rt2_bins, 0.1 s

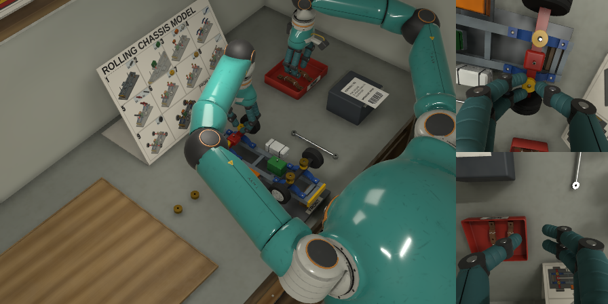R 546 -329 142, 0 0 -100, -8 100 0, 27, tips 0 -23 145, 12 21 147, -12 22 147. L 536 -71 117, 0 0 -100, 97 25 0, 9, tips 0 12 145, 12 -15 146, -12 -13 146. Base. Camera -257 808 1315, 46 -49 -74, -73 -68 -1

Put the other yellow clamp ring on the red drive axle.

0 128 128 128 128 128 128 200 128 128 128 128 128 128 128 128 128 128 128 126 128 128 128 255 128 128 128 128 128 128 128 128 128 128 128 128
